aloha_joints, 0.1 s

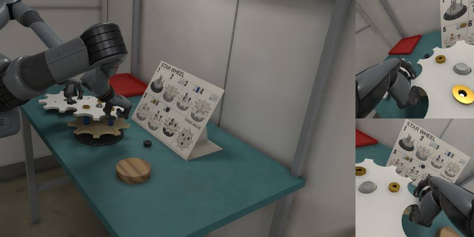R joints 121 78 -121 130 -118 51 -77, 480 -136 974, 6 18 -98, 98 -22 2, 6, tips 17 30 106, 25 61 109, 6 44 67, -13 40 59. L joints 109 62 -100 132 -113 83 -44, 430 91 975, 13 -14 -98, -80 -60 -2, 6, tips 17 -30 107, 25 -61 110, 6 -44 67, -13 -41 59. Torso joints 635. Base. Camera -221 -1126 1539, 66 63 -41, 72 -69 9
[1.907, 1.084, -1.748, 2.304, -1.980, 1.443, -0.775, 0.07, 0.017, -0.030, 0.107, 0.025, -0.061, 0.110, 0.006, -0.044, 0.067, -0.013, -0.041, 0.059, 2.106, 1.365, -2.107, 2.263, -2.057, 0.885, -1.346, 0.06, 0.017, 0.030, 0.106, 0.025, 0.061, 0.109, 0.006, 0.044, 0.067, -0.013, 0.040, 0.059, 0.635, 0.000, 0.000, 0.000]

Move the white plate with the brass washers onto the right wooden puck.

[1.935, 1.120, -1.722, 2.313, -1.935, 1.449, -0.818, 0.00, 0.020, -0.048, 0.098, 0.023, -0.039, 0.094, 0.006, -0.044, 0.064, -0.013, -0.041, 0.057, 2.144, 1.405, -2.099, 2.267, -1.996, 0.896, -1.413, 0.00, 0.021, 0.050, 0.097, 0.023, 0.040, 0.096, 0.006, 0.044, 0.064, -0.013, 0.041, 0.058, 0.635, 0.000, 0.000, 0.000]
